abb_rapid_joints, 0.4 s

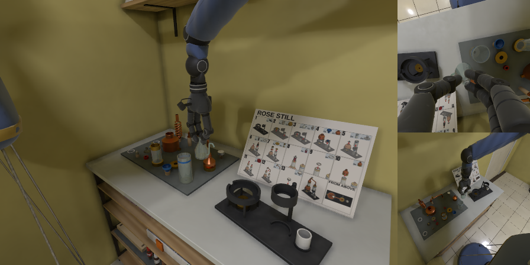R joints 100 48 -120 119 -66 -5 85, 641 -269 213, 2 2 -100, 29 96 2, 4, tips 0 -15 176, 15 11 178, -15 13 178. Torso joints 835. Base. Camera 102 -747 535, 68 62 -38, 65 -75 -5
MoveAbsJ [99.9,47.7,-119.6,118.6,-66.1,-5.5,84.8], vmax, fine, tool0;
g_MoveTo 4.0;
Set_thumb [0.0,-14.7,176.4];
Set_index [15.2,10.6,177.8];
Set_middle [-15.2,12.9,178.3];
Set_torso [835.3];
Set_base [0.0,0.0,0.0];

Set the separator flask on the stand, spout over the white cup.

MoveAbsJ [100.2,58.1,-121.4,121.9,-65.9,-7.9,79.9], vmax, fine, tool0;
g_MoveTo 0.0;
Set_thumb [0.0,-2.1,171.3];
Set_index [15.2,0.6,173.8];
Set_middle [-15.2,1.9,174.2];
Set_torso [841.3];
